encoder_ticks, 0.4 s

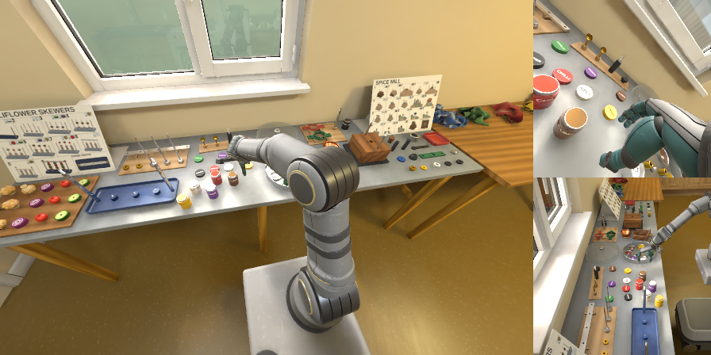R joints -4 20 18 102 -47 36 68, 543 123 102, -1 0 -100, 97 -25 -1, 54, tips 13 6 104, 18 72 106, 3 73 105. Torso joints 446. Base. Camera 16 143 636, 64 -13 -75, -20 -98 0
1999,2279,2256,3205,1509,2463,2818,54,13,6,104,18,72,106,3,73,105,446,0,0,2048

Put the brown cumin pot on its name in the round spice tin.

1923,2368,2262,3109,1471,2489,2847,54,13,5,105,18,73,106,3,73,105,446,0,0,2048
